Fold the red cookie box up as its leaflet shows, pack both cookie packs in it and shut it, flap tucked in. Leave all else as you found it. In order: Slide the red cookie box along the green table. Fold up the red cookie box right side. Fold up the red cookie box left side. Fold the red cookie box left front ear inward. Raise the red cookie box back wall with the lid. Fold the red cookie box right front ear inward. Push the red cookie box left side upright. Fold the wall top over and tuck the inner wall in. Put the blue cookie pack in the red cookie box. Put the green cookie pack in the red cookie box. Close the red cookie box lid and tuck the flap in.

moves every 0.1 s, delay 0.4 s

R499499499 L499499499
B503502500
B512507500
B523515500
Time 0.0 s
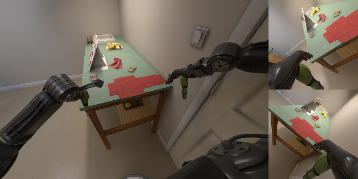C541 R549580340500600500459500591096t515488623i521606624m504606625r487607622l472604602e613515266 L439597328500600500541500409096t515512623i521394624m504394625r487393622l472396602e397587264

B534522500
B542527501
B548530501
L500500500 B551532501
B551532500
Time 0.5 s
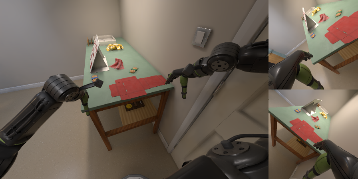C541 R548580340499600500459499591096t515488623i521606624m504606625r487607622l472604602e611515267 L438597329499600500541500409096t515512623i521394624m504394625r487393622l472396602e394587265

B548530500
B543527500
R502498497 B535523501
B525516501
R502498496 B514509500
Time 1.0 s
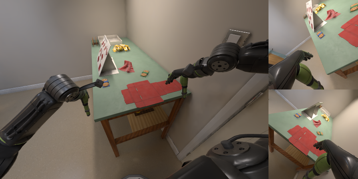C541 R549580340500600500459500591096t515488623i521606624m504606625r487607622l472604602e613515266 L439598328500600500541500409096t515512623i521394624m504394625r487393622l472396602e397587264

hold
hold
hold
hold
hold
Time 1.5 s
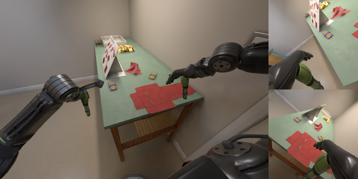C541 R550580339500600500459500591096t515488623i521606624m504606625r487607622l472604602e615515264 L440598327500600500541500409096t515512623i521394624m504394625r487393622l472396602e399586263

hold
hold
hold
hold
hold
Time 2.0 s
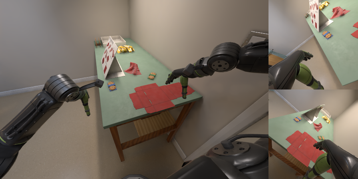C541 R549580340500600500459500591096t515488623i521606624m504606625r487607622l472604602e613515266 L439597328500600500541500409096t515512623i521394624m504394625r487393622l472396602e397587264

R500501502500498500500t500501500i500499500m500499500r500499500l500499500
R501505507500496500500i500499500m500499500r500497500l500498501
R502510513500494500500t500509502i500495501m500497500
R504515519500491500500t500505501i500495501m500495500r500495500l500498501
R506519524501488500500m500495500r500496500
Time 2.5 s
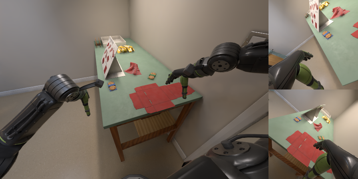C541 R549580340500600500459500591096t515488623i521606624m504606625r487607622l472604602e613515266 L439597328500600500541500409096t515512623i521394624m504394625r487393622l472396602e397587264

R507522527501486500500t500505501i500496501m500499500r500493500l500495503
R506524530501484500500t500520502i500489502m500496501l500495503
R506526532500483500500t500505500i500495500m500495500r500495500l500496502
R505526531501484499500r500495500l501497501
R505526529501485499500t500495498i500499498m500494499r500495500l500495502
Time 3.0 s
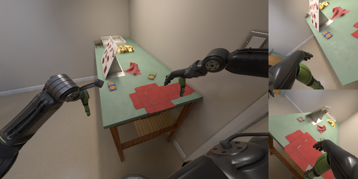C541 R552589350500600500444500583091t515494624i521600625m504601625r488601622l472601604e616524274 L439597328500600500541500409096t515512623i521394624m504394625r487393622l472396602e397587264

R506526528501486500500t500501499i500498499m500495500r500495500l500496502e487582527
R506527528501486500500t500504500i500496500m500495500r500495500l500496501
R503525526501486500500t500505500i500494500m500495500r500495500
R502523522501488499500t500505500i500494500m500495500r500495500l500497500
R501519516501491499500t500504500m500495500
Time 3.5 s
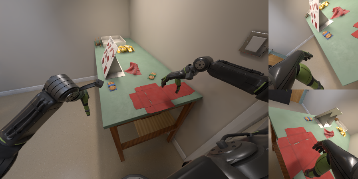C541 R555604367500600500422500563077t515502624i521592625m504594625r488592622l473591608e618555290 L439597328500600500541500409096t515512623i521394624m504394625r487393622l472396602e397587264

R500517510501494499500t500504500i500497500m500499500
R500514505t500511500i500493500m500497500
R501511501t500501500i500498500m500499500
R500510499500500500500i500501500m500498500
R500509499m500499500
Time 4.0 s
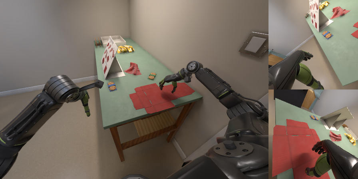C541 R557618380500600500410500544063t515508624i521585625m504587625r488585622l473587609e606581302 L439598328500600500541500409096t515512623i521394624m504394625r487393622l472396602e397587263

R500509499
R500508498i500501500
R500505498
R499502499
R499501499
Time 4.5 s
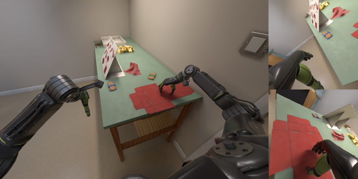C541 R557625381500600500410500543059t515510624i521583625m504585625r488585622l473587609e603585303 L439598328500600500541500409096t515512623i521394624m504394625r487393622l472396602e397587263

hold
hold
R500503499
R500504499
R500506498
R500507498
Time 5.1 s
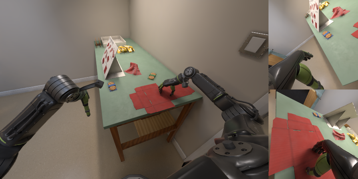C541 R557627381500600500410500543060t515509624i521584625m504584625r488585622l473587609e603586303 L439598328500600500541500409096t515512623i521394624m504394625r487393622l472396602e397587264

Rm499501501
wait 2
R500505498 L499502498
R500504498 L498504495501501500500e492499494
R499503497i500501501 L496508492502502501500e486497489
R497503496 L494511488502502501500
R495504495 L494515485503503501500
R492504493i500501500 L493518483504504501500
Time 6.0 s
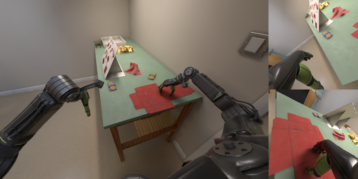C541 R558627382500600501410500543060t515509624i521584625m504584625r488585622l473587609e603586303 L439598328500600500541500409096t515512623i521394624m504394625r487393622l472396602e397587264

R489504491i501501499 L493520481504504501500
R487505490 L493521480504504501500
R486504490m501502500 L494523479504504501500
R484503489t503503501m501503501 L495524479505504501500
R482503488 L496524480505504501500
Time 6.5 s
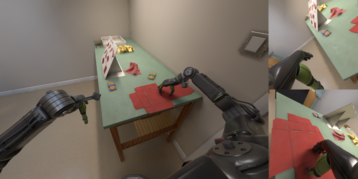C541 R556626380499600501410499543060t514509624i520584626m503584625r488585622l473587609e604586302 L436605322498600505536505407096t515512623i521394624m504394625r487393622l472396602e389590254

R480503487m501503501 L497522481505504502500
R478503486t503502500i500499500m501502500e501500499 L500521482505503502500
R477503485t502505500i500497501m500499500 L502519482505502501500
R476503484t502511499i500494500m500498499 L504518481505502501500
R475503483t502514499i500493500m500497500 L507517481505501501500
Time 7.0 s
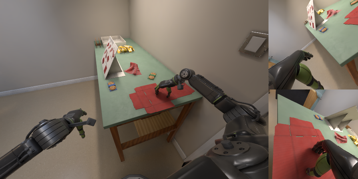C541 R549626376500600501410500543061t513508625i521584625m504584625r488585622l473587609e604586301 L434618312496599514528514405096t515512623i521394624m504394625r487393622l472396602e383597237

R474502483t503512499i500496499 L509517480506501501500
R476502485t502504500i500501500m500500501 L510515480506501501500
R484501491t501498500i500504500m500501500 L506509487504501501500
R493501496t501496501i500505501m500502500
Rt501496500
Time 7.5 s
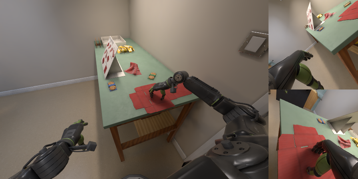C541 R538626370500600501410500543055t513511624i521580625m504582625r488585622l473587609e604587302 L435628303494597523524523406096t515512623i521394624m504394625r487393622l472396602e382602223

Rt501496500i500503500
Rt501496500i500503500m500501500 L500499499
Rt500497500
R500498498t500496500
R501493498i500502500
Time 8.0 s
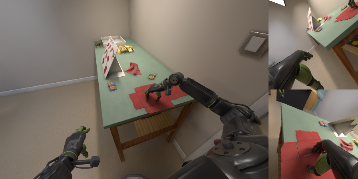C541 R530626366500600500410500543050t514516624i521580625m504582625r488585622l473587609e603588302 L438633297493595530522530407096t515512623i521394624m504394625r487393622l472396602e383605217

R501487499t500496500i500502500m500501500
R502484500
R506487502501499501500
R512493506501498503500
R521498510502497505500
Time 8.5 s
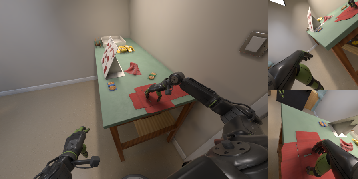C541 R531625365500600500410500543057t515511624i521583625m504583625r488585622l473587609e603588302 L439633297493595529522530407096t515512623i521394624m504394625r487393622l472396602e383605217

R530499514503495507500
R536500517503493509500
R539500520504491511500
R539500520504491511500
R537499519504492510500
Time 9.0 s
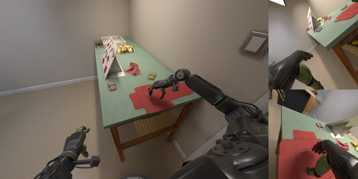C541 R538621369494600502408494539060t515509624i521584625m504584625r488585622l473587609e605585301 L439633297493595529522530407096t515512623i521394624m504394625r487393622l472396602e384605217

R530499515503494508500
R520499510502495505500
R511498505501497503500
hold
hold
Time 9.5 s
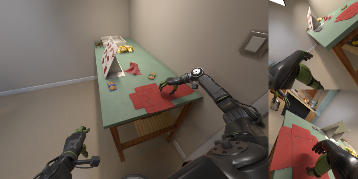C541 R556621379475597506407475525060t515509624i521584625m504584625r488585622l473587609e604587301 L438633297493595529522530407096t515512623i521394624m504394625r487393622l472396602e383605217

hold
hold
hold
hold
R500497499
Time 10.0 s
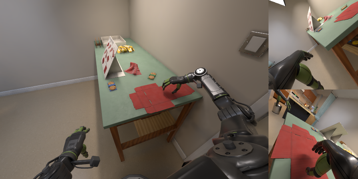C541 R561621382469595506407469521060t515509624i521584625m504584625r488585622l473587609e601588304 L438633297493595529522530407096t515512623i521394624m504394625r487393622l472396602e383605217

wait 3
Rt505502501i500504500m500501501
Rt531519499i501516498m500510501r500504500l500501500
Rt552543487i503540488m500536498r499515500l497508498
Rt550564468i505546480m500551490r497536494l493516493
Rt520572455i504538477m500550481r495552479l489529482
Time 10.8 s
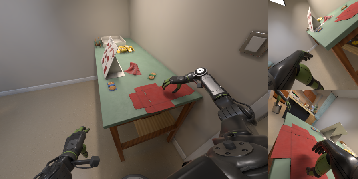C541 R562620383469595506407469521060t515509624i521584625m504584625r488585622l473587609e601588304 L438633297493595529522530407096t515512623i521394624m504394625r487393622l472396602e383605217

Rt492557461i503521483m501534479r496541478l491527480
Rt484532478i501510490
Rt489511493i501503497m500505496
Rt494498506i501494506m500481513r500492507l499500499
Rt492489514i502483515m500423518r503451522l502477515
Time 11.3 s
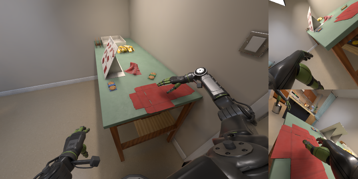C541 R562620383469595506407469521041t574582588i526636604m504640613r484631611l464610598e601588304 L438633297493595529522530407096t515512623i521394624m504394625r487393622l472396602e383605217

Rt484482517i503477517m501394481r506406500l511434511
Rt478482513i502476515m501415446r507407453l516419479
Rt481488506m501463447r505444441l513442453
Rt489493503i499491505r502487460l508480457
Rt496497500m500500493
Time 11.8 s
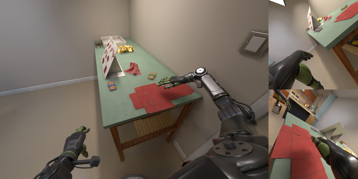C541 R562620383469595506407469521017t557598582i527635605m504624621r483628611l461616591e601588304 L438633297493595529522530407096t515512623i521394624m504394625r487393622l472396602e383605217

Rt500497501m500501494r500501495l501501494
R499501498502500499500t500498500r500501496
R499505498504500498500
R499509498506500497500
R499514498509500496500
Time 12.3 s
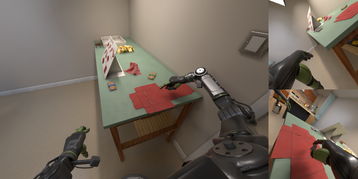C541 R562620383469595506407469521000t532580594i529610621m505540568r490536563l478537556e601588304 L438633297493595529522530407096t515512623i521394624m504394625r487393622l472396602e383605217

R499516498509500496500
R499515498507500497500
R499512498505500498500
R499509498
R498505499
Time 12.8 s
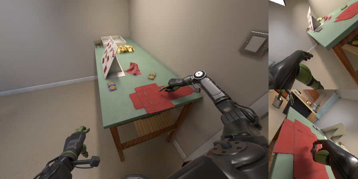C541 R562626383474595517406472517000t533578595i528610621m505541564r490537559l478537554e603590301 L438633297493595529522530407096t515512623i521394624m504394625r487393622l472396602e383605217

R498503499
R499502499
Ri501499500
hold
hold
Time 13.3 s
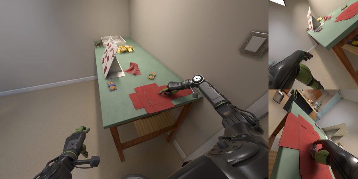C541 R561632383476595523405473516000t533578595i528610621m505541564r490537559l478537554e604592298 L438633297493595529522530407096t515512623i521394624m504394625r487393622l472396602e383605217

R496501498i501498501
R493500496
R489500493i501498501
R486500491
R485501490i501498501e505498494
R486501491
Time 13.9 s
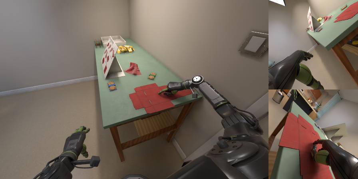C541 R560632383476594523405472516000t533578595i529611621m505541564r490537559l478537554e604593298 L438633297493595529522530407096t515512623i521394624m504394625r487393622l472396602e383605217

R489501492
R492501494
R495501496
hold
hold
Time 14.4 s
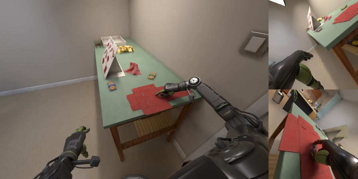C541 R554632379476594523405472516000t533578595i528610621m505541564r490537559l478537554e606593295 L438633297493595529522530407096t515512623i521394624m504394625r487393622l472396602e383605217

R499503498
Ri502498500
R496503496
R491503494
R483502489
R477502485i502497501
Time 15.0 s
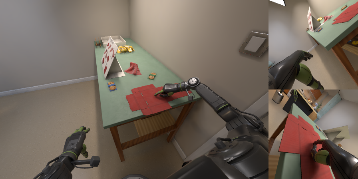C541 R552632378476594523405472516000t533578595i528610621m505541564r490537559l478537554e606593294 L438633297493595529522530407096t515512623i521394624m504394625r487393622l472396602e383605217

R472502482i502496502
R468503481
R467503481
R468503482
R471503483e500500502
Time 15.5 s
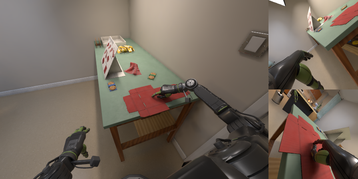C541 R546632374476594523406472516000t533578595i529610621m505541564r490537559l478537554e607593293 L438633297493595529522530407096t515512623i521394624m504394625r487393622l472396602e383605217

R475502485
R481502488
R487503491
R493503495
R497503497
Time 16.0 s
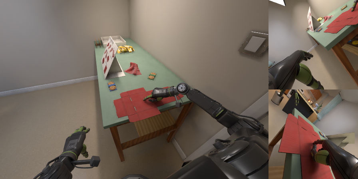C541 R530632366475594523406471516000t533578595i529610621m505541564r490537559l478537554e607594292 L438633297493595529522530407096t515512623i521394624m504394625r487393622l472396602e383605217

hold
Ri501498501
L500501499
R497503496 L503504493502500500500
R494503495 L508509486504500501500
R489503492 L515515478506501502500
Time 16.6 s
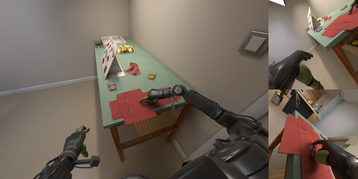C541 R524631362475594523406471516000t533578595i529609622m505541564r490537559l478537554e606594292 L438632297493595529522530407096t515512623i521394624m504394625r487393622l472396602e383605217

R485502490 L521520471508501502500
R480502488 L523523468510501502500e515514471
R477503487i502497500 L523523470511501502500
R474503485 L520519478510502502500
R472503483 L517514486508502502500
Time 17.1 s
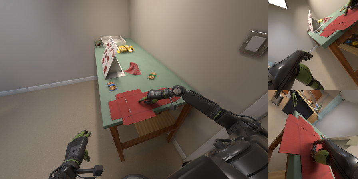C541 R523632361475594523406471516000t533578595i529610621m505541564r490537559l478537554e606595292 L441635293492594533521534409096t515512623i521394624m504394625r487393622l472396602e386608212

R469502482i502497501 L514508496507501501500
R469502482i501496502 L514504504506501500500
R468503482 L515503508505501501500
R468503481 L517503509505501501500e514513511
R470504482i501498501 L518503510505501501500
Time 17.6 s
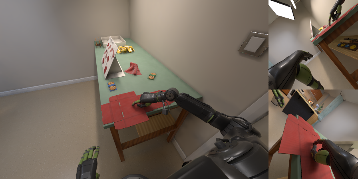C541 R510632354475594523406472516000t533578595i529610621m505541564r490537559l478537554e602599294 L454648279489585551517552416096t515512623i521394624m504394625r487393622l472396602e394616200

R471504483 L519502512505501501500
R473503484i502498501 L518501511504501500500
R476503486i502497501 L516501510503501500500
R480503488 L514501509503501500500
R484503489 L513500508503501500500
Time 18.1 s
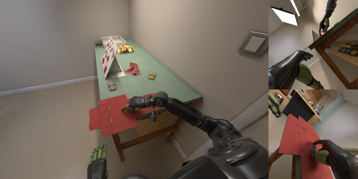C541 R494632345475594523406471516000t533578595i528609621m505541564r490537559l478537554e593607297 L463649284489579560514561422096t515512623i521394624m504394625r487393622l472396602e402623203

R488502492 L509500506
R492502494 L505500504501500500500
Ri502497501
hold
hold
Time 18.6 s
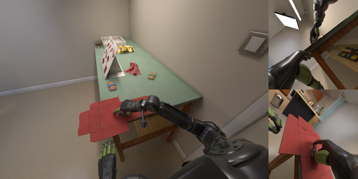C541 R482632338475594523406471516000t533578595i528610621m505541564r490537559l478537554e584614297 L472650289489575565513566426096t515512623i521394624m504394625r487393622l472396602e410628208

R499503499
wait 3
L498498504e498499506
L497497509
L497496512
L498495511
